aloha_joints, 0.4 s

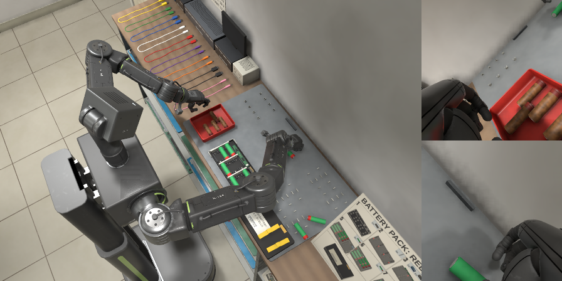R joints 88 15 -119 65 64 -39 64, 664 -57 42, 0 0 -100, 99 15 0, 15, tips 14 20 90, 14 58 91, 5 36 62, -8 34 56, -18 33 50. L joints 99 81 -123 136 29 -51 73, 430 272 101, 10 -1 -99, -99 10 -10, 13, tips 14 -21 90, 14 -57 92, 5 -36 62, -9 -34 55, -18 -32 50. Torso joints 710. Base. Camera 103 -617 1370, 19 49 -85, 88 -47 -7
[1.725, 1.421, -2.153, 2.377, 0.510, -0.892, 1.280, 0.16, 0.014, -0.021, 0.090, 0.014, -0.057, 0.092, 0.005, -0.036, 0.062, -0.009, -0.034, 0.055, -0.018, -0.032, 0.050, 1.544, 0.256, -2.072, 1.142, 1.122, -0.681, 1.119, 0.19, 0.014, 0.020, 0.090, 0.014, 0.058, 0.091, 0.005, 0.036, 0.062, -0.008, 0.034, 0.056, -0.018, 0.033, 0.050, 0.710, 0.000, 0.000, 0.000]

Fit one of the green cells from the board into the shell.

[1.725, 1.421, -2.153, 2.377, 0.510, -0.892, 1.280, 0.15, 0.014, -0.022, 0.090, 0.014, -0.057, 0.092, 0.005, -0.036, 0.062, -0.009, -0.034, 0.055, -0.018, -0.032, 0.050, 1.530, 0.252, -2.075, 1.135, 1.105, -0.673, 1.132, 0.19, 0.014, 0.020, 0.091, 0.014, 0.059, 0.091, 0.004, 0.036, 0.062, -0.009, 0.034, 0.056, -0.017, 0.033, 0.050, 0.710, 0.000, 0.000, 0.000]
